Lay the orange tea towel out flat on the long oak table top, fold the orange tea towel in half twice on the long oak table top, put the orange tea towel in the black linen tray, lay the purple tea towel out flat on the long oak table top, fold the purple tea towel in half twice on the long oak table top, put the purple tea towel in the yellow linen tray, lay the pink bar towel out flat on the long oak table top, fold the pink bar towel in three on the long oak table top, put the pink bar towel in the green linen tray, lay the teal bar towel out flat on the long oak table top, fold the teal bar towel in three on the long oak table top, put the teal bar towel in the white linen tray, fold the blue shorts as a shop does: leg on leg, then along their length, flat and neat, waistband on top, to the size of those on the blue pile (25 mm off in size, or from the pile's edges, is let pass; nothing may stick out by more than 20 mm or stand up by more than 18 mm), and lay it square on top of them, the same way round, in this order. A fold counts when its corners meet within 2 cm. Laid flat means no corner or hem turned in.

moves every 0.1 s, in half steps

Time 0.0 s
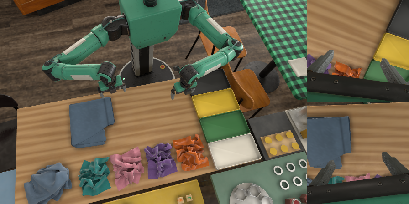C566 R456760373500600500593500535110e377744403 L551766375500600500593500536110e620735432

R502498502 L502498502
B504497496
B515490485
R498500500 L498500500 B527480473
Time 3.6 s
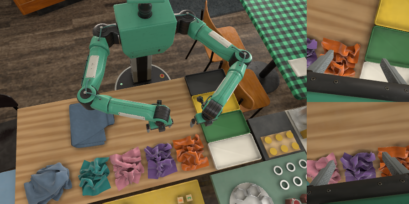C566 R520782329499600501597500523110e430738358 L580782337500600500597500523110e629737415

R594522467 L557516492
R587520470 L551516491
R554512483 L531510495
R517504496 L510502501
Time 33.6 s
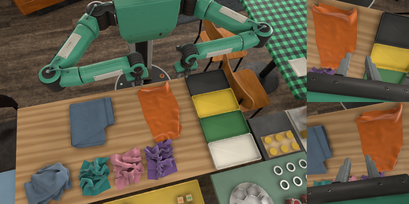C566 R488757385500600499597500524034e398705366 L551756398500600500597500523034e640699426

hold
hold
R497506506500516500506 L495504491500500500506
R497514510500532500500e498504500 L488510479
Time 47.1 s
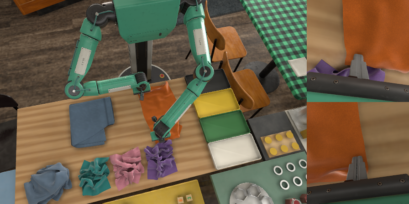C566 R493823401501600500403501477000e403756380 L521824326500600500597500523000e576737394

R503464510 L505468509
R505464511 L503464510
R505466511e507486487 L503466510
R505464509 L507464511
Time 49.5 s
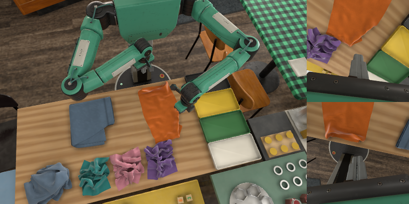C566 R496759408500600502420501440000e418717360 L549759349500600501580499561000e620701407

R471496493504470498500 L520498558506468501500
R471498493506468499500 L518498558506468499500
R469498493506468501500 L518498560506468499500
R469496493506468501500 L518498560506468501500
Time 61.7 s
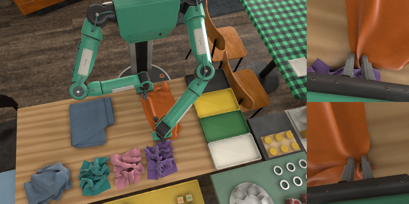C566 R497824402500600500403500477016e408761381 L523824325500600500597500523017e577736394

R500504502500500500497 L502508504500500500497
hold
R500504502500500502497 L502508504500500500497
hold
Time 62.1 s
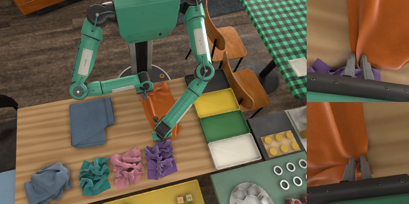C566 R497824402500600500403500477012e408761381 L523824325500600500597500523013e577736394

R500504502500500500497 L502508504500500500497
hold
hold
R500504502500500502497
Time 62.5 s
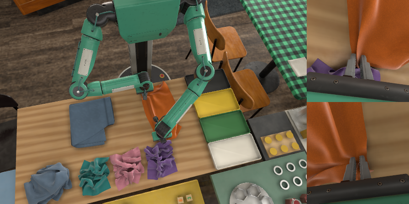C566 R497824402500600500403500477009e408761381 L523824325500600500597500523011e577736394

hold
hold
hold
hold
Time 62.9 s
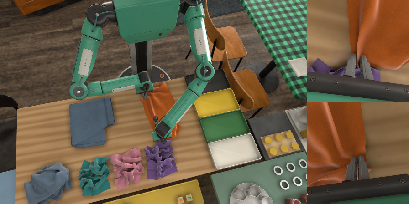C566 R497824402500600500403500477005e408761381 L523824325500600500597500523011e577736394

R500504502500498500504 L502508504500500500496
L502508504500500500504
R500504502500500500504 L502508502500500500504
hold
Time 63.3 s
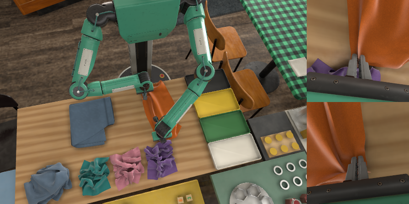C566 R497824402500600500403500477003e408761381 L523824325500600500597500523006e577736394

hold
hold
L502508504502500500504
hold
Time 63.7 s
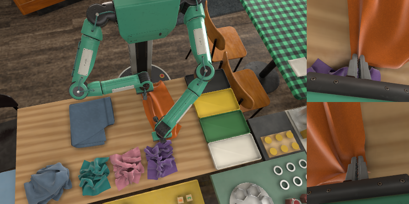C566 R497824402500600500403500477003e408761381 L523824325500600500597500523004e577736394

hold
R504490504 L503496506
R505478509 L505482509
R507468511 L505470509500500500504
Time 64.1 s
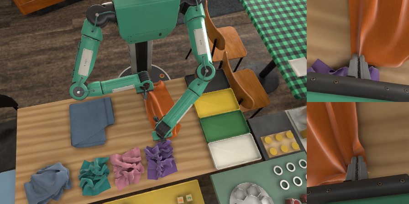C566 R498822402500600500403500477003e408760380 L523823326500600501597500523003e579736394

R505464511 L505464511
R505466513 L503464510
R503468512 L503464510
R505456511500498500500 L511456511500498500500
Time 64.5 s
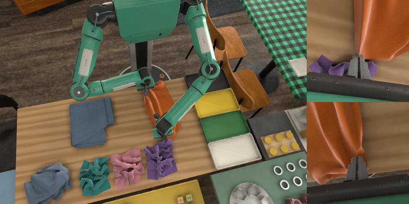C566 R498815404500600500403500477003e410759379 L524816328500600500597500523003e583731393

R507444509500496500500 L521446514500496500500
R511440511500496500500 L523438514500494500500
R511440513500496502500 L523438514500494500500
R511440511500496502500 L523438512500496500500
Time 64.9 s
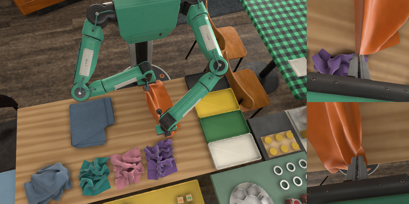C566 R500803406500600500403500474003e414756376 L528804330500600500596500526003e592724394

R511440509502494500500e526474478 L525438513500496500500
R511438507502494500500e527462471 L525436513500494500500
R515438508500496500500e532444463 L523436512
R515438510500496500500e534436461 L523436512502496500500
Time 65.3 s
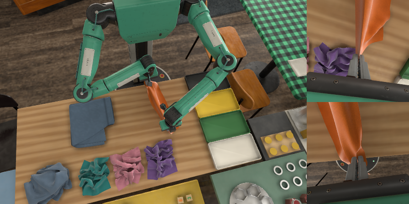C566 R503790407500600500405500470003e420748369 L533791332500600500596500529003e599717396

R511442511500496500500e528430465 L521440512500496500500e522464506
R505464509e516452477 L511464509500496500500
hold
hold
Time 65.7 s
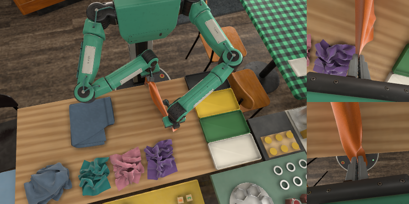C566 R505782408500600499405500469003e424738364 L536783334500600500595500532003e603712397

L500498500
hold
hold
L502498502
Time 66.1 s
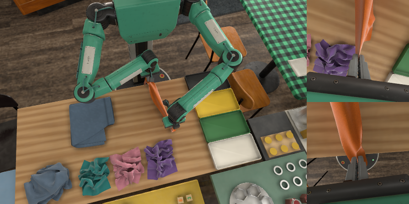C566 R504782408500600500405500469003e424738364 L536783334500600500595500532003e603712397

R498500504 L502498502
hold
hold
hold
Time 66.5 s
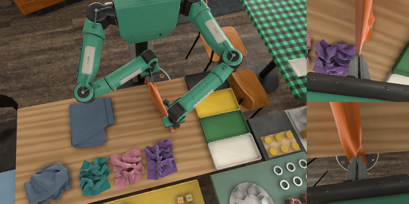C566 R504782408500600500405500469003e424738364 L536783334500600500595500532003e603712397

hold
hold
hold
hold
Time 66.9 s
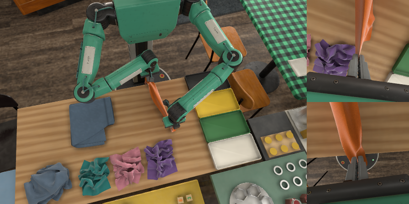C566 R504782408500600500405500469003e424738364 L536783334500600500595500532003e603712397

hold
hold
hold
hold
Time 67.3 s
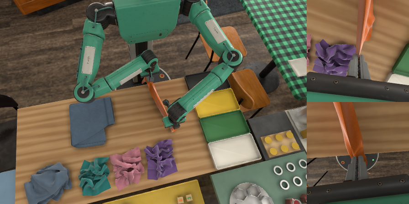C566 R504782408500600500405500469003e424738364 L536783334500600500595500532003e603712397

hold
hold
hold
hold
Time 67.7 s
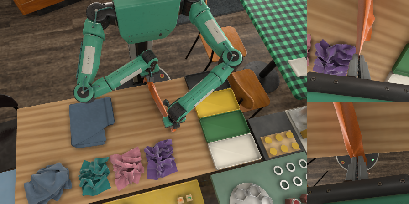C566 R504782408500600500405500469003e424738364 L536783334500600500595500532003e603712397

hold
hold
hold
hold
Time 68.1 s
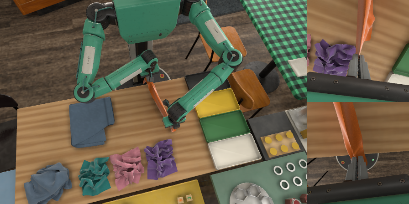C566 R504782408500600500405500469003e424738364 L536783334500600500595500532003e603712397

hold
hold
hold
hold
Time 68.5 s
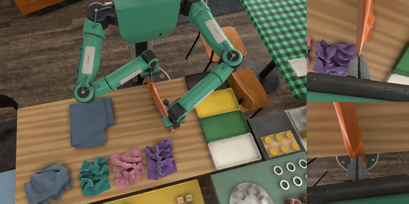C566 R504782408500600500405500469003e424738364 L536783334500600500595500532003e603712397

hold
hold
hold
hold
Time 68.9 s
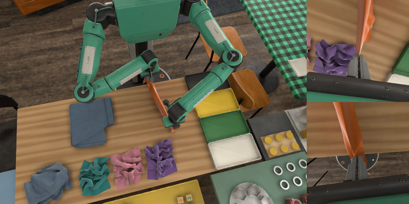C566 R504782408500600500405500469003e424738364 L536783334500600500595500532003e603712397

hold
hold
hold
hold
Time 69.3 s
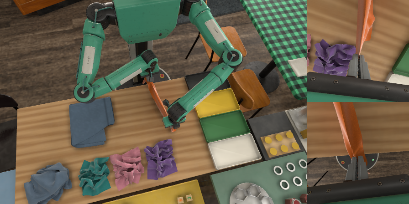C566 R504782408500600500405500469003e424738364 L536783334500600500595500532003e603712397

R490472503500490500500 L514470517500490500500
R482448502500480500500 L527444533500480500500
R478436504500476502500e485444484 L534432540500476500500
R478436504500476502500e484420480 L532436539500476500500
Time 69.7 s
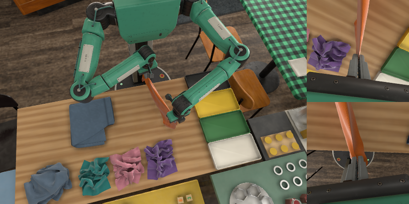C566 R500772408500600499410500456003e422731362 L542772340500600500590500544003e610707400

R478436504502476500500e481422486 L532436537500476500500
R476442502502476500500 L532444537502476500500
R472462497500474500500 L528462545502474500500
R471486493500470502500 L523482553500470500500
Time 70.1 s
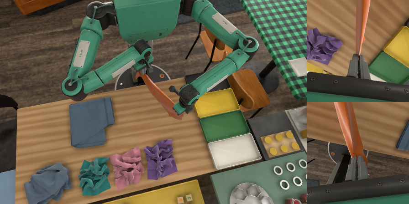C566 R495762408500600500420500440003e418719361 L548763348500600500580500560003e619701406

R471496491500468502500 L521494556500468500500
R471498491500468500500 L518496558502468500500
R473496491500470500500 L520498558502470500500
R473496491500470500500 L520498558500470500500
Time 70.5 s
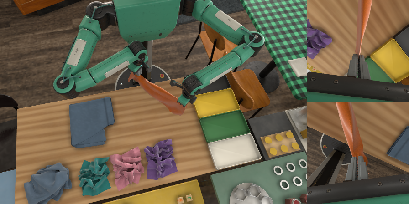C566 R489762405500600500437500423003e409718363 L552762360500600500564500577003e628701413

R473496491500468500500 L522498558500468500500
R473496491500468500500 L522498558500468500500
R473496491500468502500 L522496558502468500500
R475498493500470502500 L520494558502468500500
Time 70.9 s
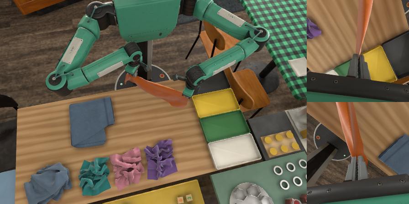C566 R483761403499600500457500410003e400716366 L557762372499600500543500590003e635701421

R482498494502472500500 L512496557502472498500e522494526
R488500495502474500500 L502498559504476498500e516492520
R490500495504476500500 L496500558504476498500
R492502495504476500500 L494500556504476500500
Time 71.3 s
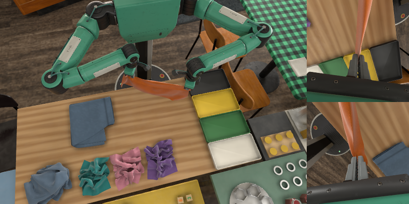C566 R481761402499600502475502403003e395716368 L558762385500600502525498597003e640699426

R492500495504476498500 L494500556504476500500
R492500495502476498500 L493500556504476500500
R492500495502476500500 L492502558504476498500
R492500495504476500500 L494502558504476498500
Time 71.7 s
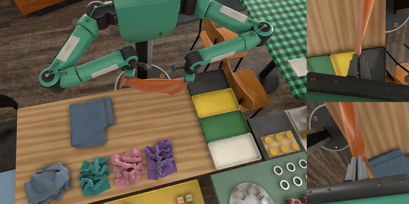C566 R479762400499600504493504400003e392716369 L557762396500600505507495600003e642700429

R492500495504478500500 L494500556504476500500
R492500495502478500500 L493498554504476500500e509494513
R492500495502476500500e488496503 L495498554504476500500e507494513
R492498495504476498500 L495498554504476498500
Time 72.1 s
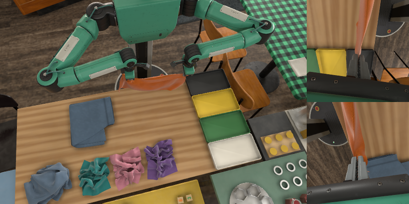C566 R478762399498600507510507401003e390716370 L556762407499600507489493599003e644700433

R492498495504476498500 L495498554504476500500
R492500495504478500500 L495502552504478500500
R496498498502486500500 L497500534502486500500
R498498500
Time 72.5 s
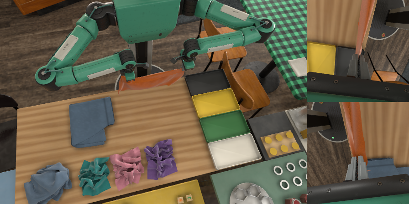C566 R477762398498600509523509403003e388716372 L555763416498600509477491597003e645701435

hold
hold
hold
hold
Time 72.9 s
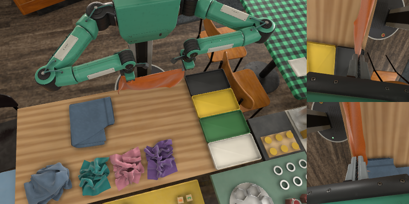C566 R476762398498600509523509403003e388716372 L555763416498600509477491597003e645701435

hold
L498498502
hold
hold
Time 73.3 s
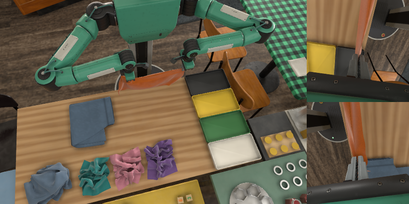C566 R476762398498600509523509403003e388716372 L555763416498600509477491597003e645701435

hold
hold
hold
hold
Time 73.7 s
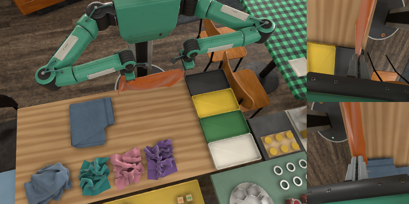C566 R476762398498600509523509403003e388716372 L555762416498600509477491597003e645701435

hold
hold
hold
hold
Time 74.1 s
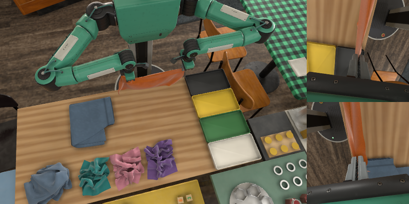C566 R476762398498600509523509403003e388716372 L555763416498600509477491597003e645701435

hold
hold
hold
hold
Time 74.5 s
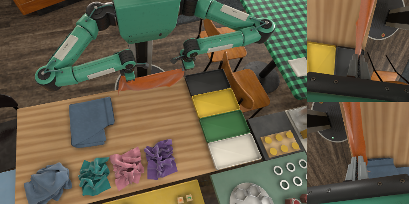C566 R476762398498600509523509403003e388716372 L555763416498600509477491597003e645701435

hold
R497522508 L497520508
R493544513498498502500 L493542513
R490554515 L490552517
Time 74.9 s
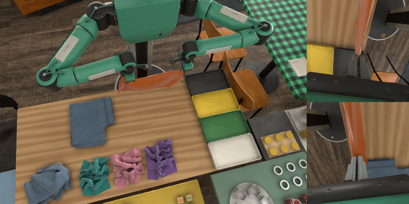C566 R476768399497600508524508403003e388719372 L554768417498600509477491597003e645703434

R491552511 L492550515
R494544499502500500500 L498542502502500500500
R499534486506500501500 L501532488504500500500
R504530478506500501500 L504530482506500501500e498510496
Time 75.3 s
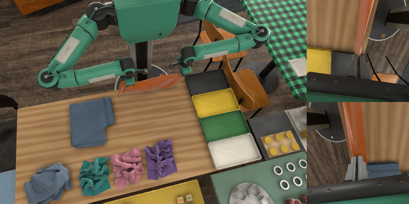C566 R475777398497599511523511403003e386724374 L553777416497599511477489597003e644709433

R506530478506500501500 L506530480508500501500e496508496
R506524477508500503500 L506524477508500503500
R507520475510500503500 L509520475508500503500
R507516473510500503500 L509518473510500503500
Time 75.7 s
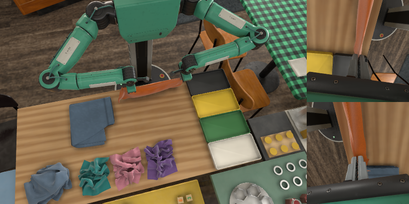C566 R477783392495598517523518404003e387726375 L555783411496598518477482596003e643711432

R507512471510500503500 L509514473510500503500
R505514470510500503500 L509514471510500501500
R505518470510500503500 L507516471510500501500
R507524467508500501500 L507522467510500503500
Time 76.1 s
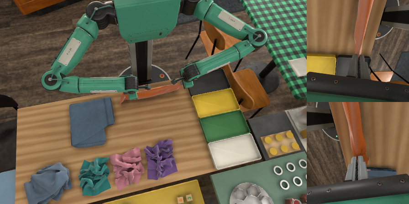C566 R478787385493597525523526406003e389727374 L557787404494597525478474594003e642713430

R510530461508500501500 L508528463508500503500
R510532459508500503500 L510530459506500501500
R508534459506500503500 L510530459506500501500
R510532459506500503500 L510530459506500503500
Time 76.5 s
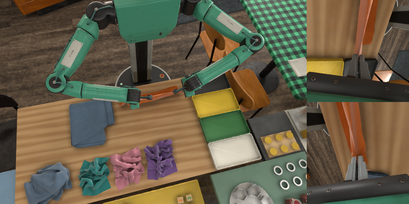C566 R480794376492595531522532408003e393730373 L559793395493595531478468592003e639717427

R510530461506500501500 L510532459506500503500
R508530463502500500500 L510532461502500500500
R508530465496500500500 L508532465496500498500
R507530467492500499500 L508532465492500497500e486508483
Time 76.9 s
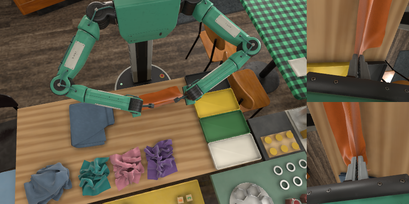C566 R482801367492595531522532408003e397733371 L561801386493595532478468592003e635720424

R505530466492500499500e515506493 L507532467
R507528467494500497500 L507530467494500499500
R510528465494500497500 L507530467492500499500
R507532469494500499500 L509532467492500497500
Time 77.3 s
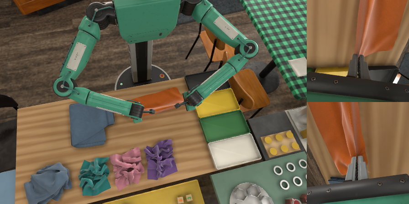C566 R484808360493596527522528407003e400734370 L562808379493596527478472593003e633723421

R507532467492500499500 L510530465492500497500
R507530469488498497500 L507528467488500497500
R509528471482498496500 L507526469484500496500
R509524471480500496500 L507526473482500496500
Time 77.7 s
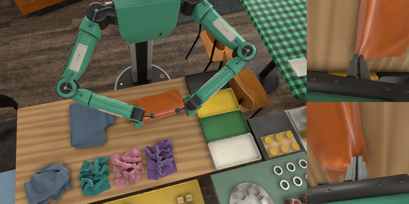C566 R486815353494598518524519405003e402737370 L564814371496598519477481596003e630725419

R509524469480500494500 L509526473480500496500
R509526469482500494500 L509526471480500496500
R507526471482500496500 L509524469480500496500
R504522482482500496500 L504524480482500494500
